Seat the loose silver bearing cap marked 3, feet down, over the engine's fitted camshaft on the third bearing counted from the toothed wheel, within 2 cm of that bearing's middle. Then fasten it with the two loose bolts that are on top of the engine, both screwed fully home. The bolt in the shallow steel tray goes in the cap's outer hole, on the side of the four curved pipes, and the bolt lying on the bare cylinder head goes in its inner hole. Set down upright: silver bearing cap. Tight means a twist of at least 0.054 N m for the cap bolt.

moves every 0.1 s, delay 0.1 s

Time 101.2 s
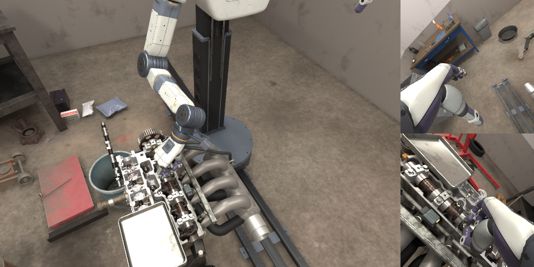C547 R476682373499600500435499424006t516532605i518563607m506544565r490542557l478541552e450630464 L594553376500600500457500590096t515512623i521394624m504394625r487393622l472396602e625554450

R501501500500443499500t500500501m500500501r500499502l501500502e433458499
R500501499500442499500m500500502
R501500499501442499500
R502500499501445498500i499500501r500500501l500499501
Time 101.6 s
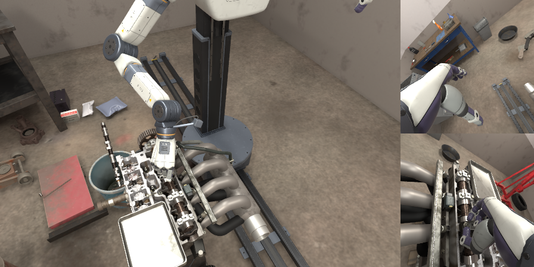C547 R476683373499600500511501401006t516532606i518563607m506544567r490541559l479541554e425611459 L594553376500600500457500590096t515512623i521394624m504394625r487393622l472396602e625554450

R500499498500457498500t501500500m500500502r500500502l500500502
R498498498499471499500m500500504r500499504l500500503
R499499499500478499500m500500505r500499505
R499499500501479499500m500500504r500499503
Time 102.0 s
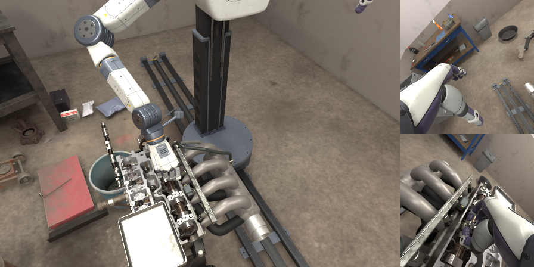C547 R477683373499600500557500418006t517532606i518563608m506543571r490540563l478540556e417592445 L594553376500600500457500590096t515512623i521394624m504394625r487393622l472396602e625554450

R499499499500480499500r500500502l500500502
R498499498500480500500m500500502
R499500498500480500500r500500501
R501499499500479500500r500500501l500499501e504509501
